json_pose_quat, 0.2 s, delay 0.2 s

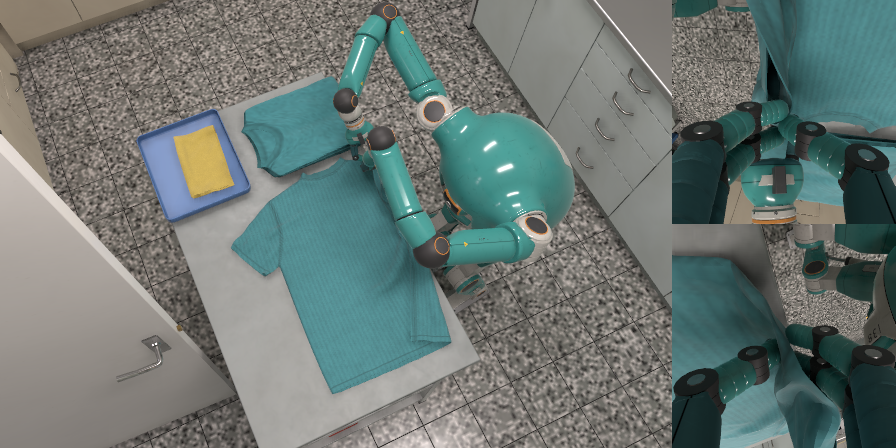R 302 -245 63, -15 47 -87, -94 21 27, 0, tips 0 -7 143, 12 9 145, -12 8 145. L 343 -158 206, -12 -20 -97, 99 -8 -11, 0, tips 0 5 143, 12 -5 145, -12 -6 146. Base. Camera 852 568 1794, -18 -36 -92, -88 47 -1
{"right": {"position": [0.302, -0.245, 0.063], "rotation": [0.087, -0.579, 0.774, 0.242], "gripper": 0.000, "thumb": [0.000, -0.007, 0.143], "index": [0.012, 0.009, 0.145], "middle": [-0.012, 0.008, 0.145]}, "left": {"position": [0.343, -0.158, 0.206], "rotation": [0.033, 0.724, 0.679, -0.115], "gripper": 0.000, "thumb": [0.000, 0.005, 0.143], "index": [0.012, -0.005, 0.145], "middle": [-0.012, -0.006, 0.146]}, "base": [0.000, 0.000, 0.000]}

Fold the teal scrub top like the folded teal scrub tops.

{"right": {"position": [0.311, -0.248, 0.061], "rotation": [0.066, -0.586, 0.771, 0.241], "thumb": [0.000, 0.004, 0.137], "index": [0.012, 0.000, 0.141], "middle": [-0.012, -0.002, 0.141]}, "left": {"position": [0.374, -0.161, 0.191], "rotation": [0.020, 0.726, 0.676, -0.123], "thumb": [0.000, -0.007, 0.137], "index": [0.012, 0.004, 0.141], "middle": [-0.012, 0.005, 0.141]}}
